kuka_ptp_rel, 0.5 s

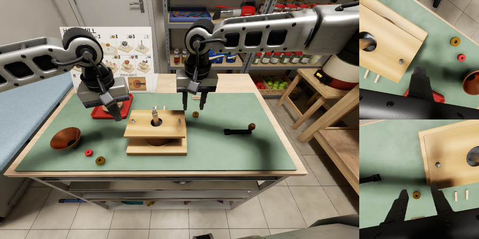R joints 100 30 -103 97 -82 81 -108, 450 -104 147, 0 0 -100, 11 99 0, 44. L joints 87 39 -86 103 -92 92 -106, 437 142 144, 0 0 -100, -17 99 0, 0. Torso joints 473. Base. Head -8 49. Camera 117 -11 472, 65 -9 -76, -14 -99 0

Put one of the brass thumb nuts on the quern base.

R: PTP_REL {A1 -8.89, A2 -2.78, A3 -1.72, A4 -17.39, A5 -3.84, A6 -5.32, A7 -16.92}
L: PTP_REL {A1 -1.95, A2 5.46, A3 1.43, A4 6.40, A5 -1.05, A6 0.46, A7 56.43}
L: GRIP(43.9)
